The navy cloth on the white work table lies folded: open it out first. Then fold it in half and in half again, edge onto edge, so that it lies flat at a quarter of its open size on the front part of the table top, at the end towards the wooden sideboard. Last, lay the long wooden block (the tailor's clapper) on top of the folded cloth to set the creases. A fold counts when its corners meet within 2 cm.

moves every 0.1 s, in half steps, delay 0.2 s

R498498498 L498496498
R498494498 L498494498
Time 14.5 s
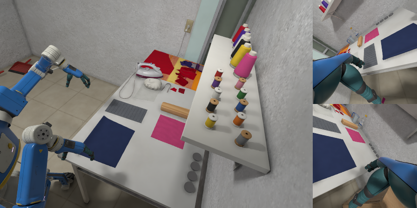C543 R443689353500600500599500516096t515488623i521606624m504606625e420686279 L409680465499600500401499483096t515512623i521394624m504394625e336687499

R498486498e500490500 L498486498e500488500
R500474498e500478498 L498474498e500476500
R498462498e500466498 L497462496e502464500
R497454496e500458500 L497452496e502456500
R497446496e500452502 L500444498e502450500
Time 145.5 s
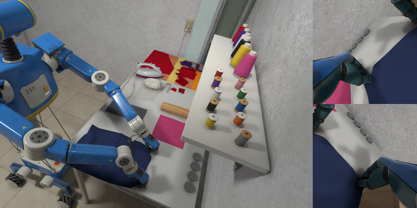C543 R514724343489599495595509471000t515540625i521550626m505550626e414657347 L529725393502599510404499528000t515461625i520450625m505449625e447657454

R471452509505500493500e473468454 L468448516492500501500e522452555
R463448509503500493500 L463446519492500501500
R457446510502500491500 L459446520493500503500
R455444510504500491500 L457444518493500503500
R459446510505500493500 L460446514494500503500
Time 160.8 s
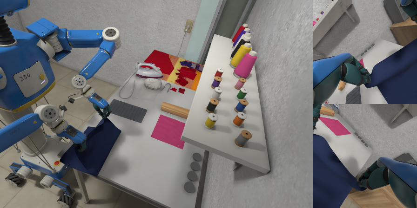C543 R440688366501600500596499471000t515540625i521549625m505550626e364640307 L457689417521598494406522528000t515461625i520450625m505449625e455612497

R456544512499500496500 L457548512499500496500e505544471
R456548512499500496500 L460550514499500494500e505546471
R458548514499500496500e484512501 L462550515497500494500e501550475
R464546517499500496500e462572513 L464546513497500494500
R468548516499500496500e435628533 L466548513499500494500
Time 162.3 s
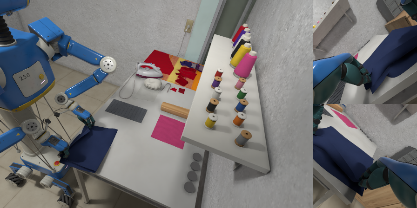C543 R416722373512599497595488471000t515540625i521549625m505550626e333674317 L434722424532594490410534527000t515461625i520450625m505449625e453647481

R498496502
hold
hold
hold
hold
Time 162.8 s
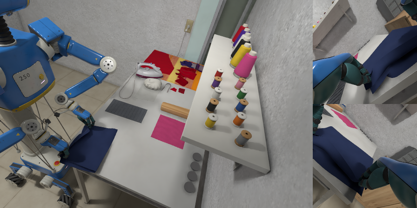C543 R416722373512599497595488471000t515540625i521549625m505550626e333674317 L434722424532594490410534527000t515461625i520450625m505449625e453647481

hold
hold
R500494498 L497492505497500496500e501496496
R499490492500500498500 L496488509497498493500e500498490
R496488491499500496500 L494488509496498491500e498504490
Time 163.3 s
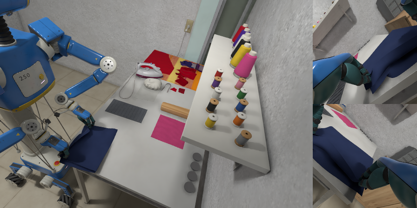C543 R416722373512599497595488471000t515540625i521549625m505550626e333674317 L434722424532594490410534527000t515461625i520450625m505449625e453647481

R496490491 L489490508498500490500
R495494495497500496500 L487494508498500490500
R493500497 L481502506496500491500e490530492
R494502499 L468512490494504499500e473586552
R494502501500500498500 L471510487494506499500e442640625
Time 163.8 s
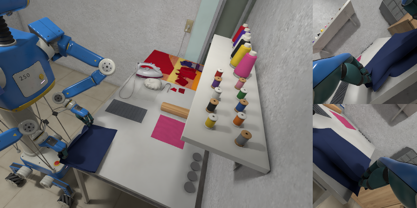C543 R415720371514599496595485472000t515539625i521549625m505550626e331671316 L432720425540591487413542525000t515461625i520450625m505449625e452649478

R495502505499500496500 L497504515498498488500e411648657
R495504505 L506502531501494482500e421600610
R493506503498500498500 L498506523499498484500e452550548
R493506497498500498500 L495506507498500490500e480520514
hold
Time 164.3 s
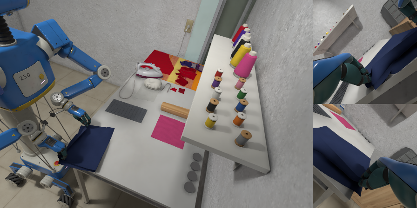C543 R414721372516599496594483472000t515539625i521548625m505550626e329671316 L428722427547587486416549524000t515461625i520450625m505449625e437677503

hold
hold
L499498504
hold
hold
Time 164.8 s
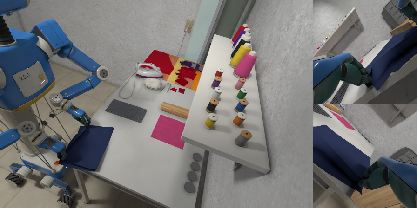C543 R414722371517598496594483472000t515539625i521548625m505550626e328672317 L428723427549586485417551524000t515461625i520450625m505449625e434679504

hold
hold
R498498500500496498500 L499500504499516496500e496494533
R498496500500492498500 L499500506497530494500e492486565
R498496500498490498500 L498500509495536493500e495474572
